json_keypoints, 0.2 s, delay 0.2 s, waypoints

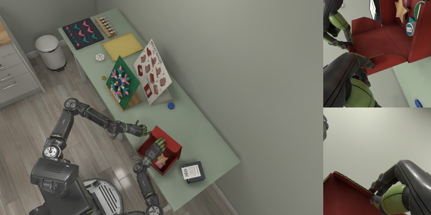R 620 -17 1076, 92 24 -31, 30 7 95, 0, tips 14 39 124, 23 51 125, 4 52 124, -10 43 56, -22 42 51. L 583 136 1030, 83 23 -50, -26 97 1, 71, tips 15 12 123, 15 -104 124, 6 -43 74, -10 -40 66, -21 -39 60. Base. Camera 224 -346 2444, 34 34 -88, 82 -57 10
{"right": {"points": [509.3, -46.2, 1112.3, 616.9, -18.2, 1066.1, 622.8, -16.7, 1085.1], "thumb": [14.2, 39.0, 124.0], "index": [23.4, 51.0, 125.4], "middle": [4.3, 52.0, 124.5], "ring": [-10.0, 43.2, 55.7], "little": [-21.8, 41.6, 51.1]}, "left": {"points": [483.2, 108.7, 1089.7, 571.5, 180.1, 1030.1, 595.3, 92.6, 1029.4], "thumb": [14.9, 12.1, 123.0], "index": [15.4, -103.8, 123.9], "middle": [5.9, -43.3, 74.4], "ring": [-10.0, -40.0, 66.1], "little": [-21.3, -39.0, 59.7]}, "base": [0.0, 0.0, 0.000]}

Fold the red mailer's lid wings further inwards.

{"right": {"points": [511.9, -43.6, 1109.3, 618.0, -16.9, 1059.1, 624.6, -15.2, 1077.9], "thumb": [18.5, 76.1, 103.0], "index": [16.9, 27.2, 112.5], "middle": [5.1, 37.9, 117.1], "ring": [-10.1, 43.4, 55.3], "little": [-21.2, 40.7, 51.9]}, "left": {"points": [483.3, 106.3, 1089.5, 572.1, 177.1, 1030.0, 595.2, 90.0, 1029.1], "thumb": [14.9, 12.1, 123.3], "index": [15.2, -102.4, 124.5], "middle": [5.9, -44.0, 74.4], "ring": [-10.0, -40.0, 65.7], "little": [-20.9, -39.1, 59.1]}}
